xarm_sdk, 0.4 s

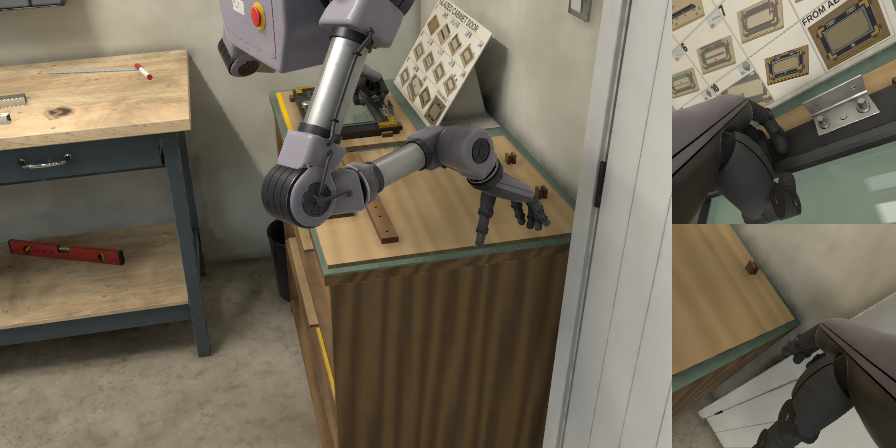R 257 -318 92, -1 -10 -100, 100 5 -2, 96, tips 15 -12 123, 26 105 124, 5 106 125, -16 106 122, -40 102 103. L 472 497 33, 0 0 -100, -100 8 0, 11, tips 16 -28 109, 22 -64 110, 5 -43 74, -11 -40 66, -27 -38 59. Base. Camera -613 -1240 843, 42 76 -51, 86 -50 -4
right.set_servo_cartesian([256.9, -317.7, 92.3, -179.1, 5.6, 92.8])
right.set_gripper_position(850)
right.move_thumb(15.0, -12.0, 123.1)
right.move_index(25.9, 105.4, 124.4)
right.move_middle(5.0, 106.2, 125.3)
right.move_ring(-16.1, 106.2, 121.7)
right.move_little(-39.7, 102.0, 103.2)
left.set_servo_cartesian([471.8, 497.5, 32.9, 179.9, 0.1, -94.9])
left.set_gripper_position(95)
left.move_thumb(15.6, -28.2, 108.6)
left.move_index(22.5, -64.4, 109.7)
left.move_middle(5.0, -43.5, 74.4)
left.move_ring(-11.3, -40.2, 65.8)
left.move_little(-27.0, -37.6, 59.2)
base.move(0.0, 0.0, 0.0)

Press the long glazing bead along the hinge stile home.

right.set_servo_cartesian([257.0, -317.6, 92.3, -179.1, 5.5, 92.8])
right.move_thumb(15.0, -11.9, 123.1)
right.move_ring(-16.1, 106.2, 121.8)
left.set_servo_cartesian([472.1, 497.6, 31.8, 179.9, 0.2, -94.9])
left.set_gripper_position(36)
left.move_thumb(15.6, -34.2, 108.6)
left.move_index(22.4, -59.0, 109.3)
left.move_middle(5.0, -43.5, 74.5)
left.move_ring(-11.4, -40.4, 65.7)
left.move_little(-27.1, -37.6, 59.3)
